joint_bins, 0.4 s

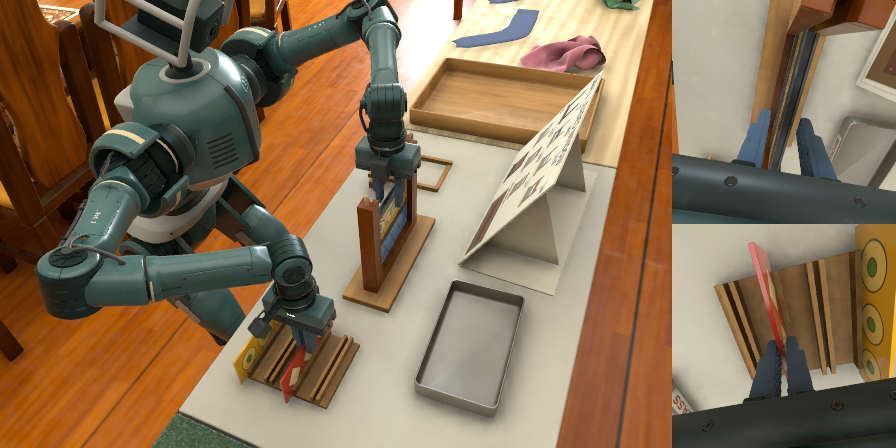R joints 114 63 -119 109 -83 79 -47, 430 -312 64, 1 -1 -100, -100 0 -1, 8. L joints 116 8 -106 80 -62 84 -24, 468 -13 171, 1 0 -100, 100 0 1, 28. Torso joints 255. Base. Camera 802 -799 887, -37 64 -67, 90 43 -9

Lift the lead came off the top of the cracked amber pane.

128 128 128 128 128 128 128 49 128 128 128 128 128 128 128 1 128 128 128 128
